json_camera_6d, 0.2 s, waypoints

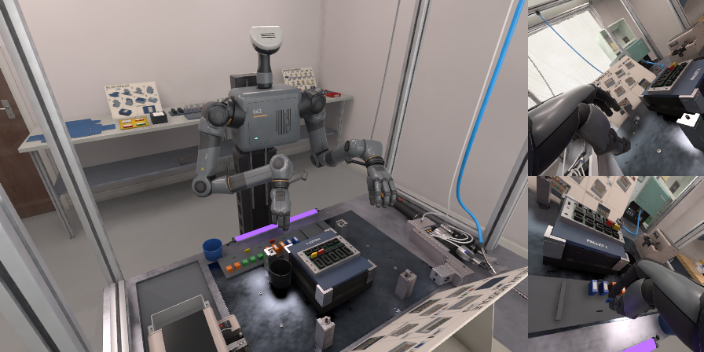R 73 181 970, 3 88 47, -10 47 -88, 0, tips 15 40 123, 24 54 124, 6 44 69, -13 40 61. L 392 91 934, 0 100 0, 2 0 100, 55, tips 17 -11 124, 27 -82 125, 6 -83 125, -16 -84 121. Base. Camera 692, -3 -88 -47
{"right": {"position": [0.073, 0.181, 0.970], "rotation": [0.995, 0.021, -0.099, -0.097, 0.469, -0.878], "gripper": 0.000, "thumb": [0.015, 0.040, 0.123], "index": [0.024, 0.054, 0.124], "middle": [0.006, 0.044, 0.069], "ring": [-0.013, 0.040, 0.061]}, "left": {"position": [0.392, 0.091, 0.934], "rotation": [-1.000, -0.002, 0.022, 0.022, 0.000, 1.000], "gripper": 0.055, "thumb": [0.017, -0.011, 0.124], "index": [0.027, -0.082, 0.125], "middle": [0.006, -0.083, 0.125], "ring": [-0.016, -0.084, 0.121]}, "base": [0.000, 0.000, 0.000]}

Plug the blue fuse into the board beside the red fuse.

{"right": {"position": [0.094, 0.166, 0.927], "rotation": [0.995, 0.025, -0.096, -0.096, 0.471, -0.877], "gripper": 0.000, "thumb": [0.018, 0.052, 0.119], "index": [0.023, 0.042, 0.119], "middle": [0.006, 0.044, 0.067], "ring": [-0.013, 0.040, 0.059]}, "left": {"position": [0.392, 0.091, 0.934], "rotation": [-1.000, -0.003, 0.021, 0.021, -0.001, 1.000], "gripper": 0.055, "thumb": [0.017, -0.011, 0.124], "index": [0.027, -0.083, 0.125], "middle": [0.006, -0.083, 0.125], "ring": [-0.016, -0.084, 0.121]}, "base": [0.000, 0.000, 0.000]}
